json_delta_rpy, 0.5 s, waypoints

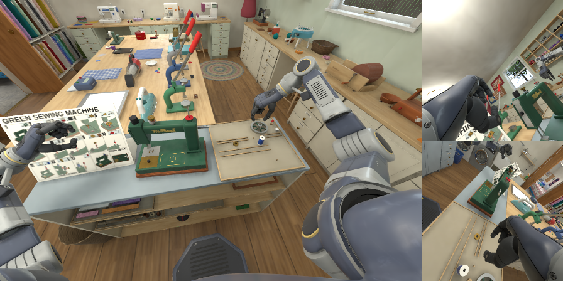R 543 -326 202, 0 0 -100, 18 98 0, 20, tips 15 22 124, 15 71 125, 6 43 74, -10 40 66, -21 39 59. L 515 363 274, 46 -79 -41, -23 34 -91, 12, tips 17 -28 106, 17 -66 108, 6 -43 74, -10 -40 66, -21 -39 59. Base. Head -11 50. Camera 110 -15 625, 63 -13 -77, -20 -98 0

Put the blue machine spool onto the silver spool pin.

{"right": {"position": {"x": -2.3, "y": -57.0, "z": -92.4}, "rotation": {"roll": -0.2, "pitch": 0.0, "yaw": 0.0}, "thumb": {"thumb_x": 0.1, "thumb_y": 0.1, "thumb_z": 0.0}, "index": {"index_x": -0.2, "index_y": -0.2, "index_z": 0.0}, "middle": {"middle_x": -0.1, "middle_y": 0.1, "middle_z": 0.2}, "ring": {"ring_x": 0.0, "ring_y": 0.5, "ring_z": -0.5}, "little": {"little_x": 0.2, "little_y": 0.1, "little_z": -0.5}}, "left": {"position": {"x": -0.3, "y": -0.4, "z": -0.5}, "thumb": {"thumb_x": -0.4, "thumb_y": 0.1, "thumb_z": 0.0}, "index": {"index_x": 0.0, "index_y": 0.1, "index_z": -0.1}, "middle": {"middle_x": 0.0, "middle_y": -0.5, "middle_z": -0.7}, "ring": {"ring_x": 0.0, "ring_y": 0.0, "ring_z": 0.1}, "little": {"little_x": 0.2, "little_y": 0.0, "little_z": -0.6}}, "base": {"forward": 0.1, "left": 0.0, "turn_left": 0.0}}
